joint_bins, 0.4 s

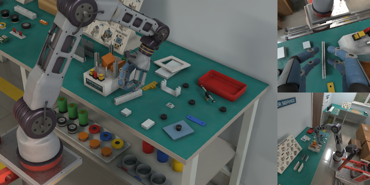R joints 16 22 103 0 88 -91, 692 -110 73, -52 15 -84, 27 96 0, 21, tips 18 -19 146, 18 18 145, -18 18 146, -18 -18 145. Torso joints 156. Base. Camera -389 -1053 1100, 62 51 -59, 64 -76 2

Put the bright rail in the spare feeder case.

127 135 134 126 116 129 29 128 132 127 128 122 127 128 121 127 128 134 127 128 128 128 128
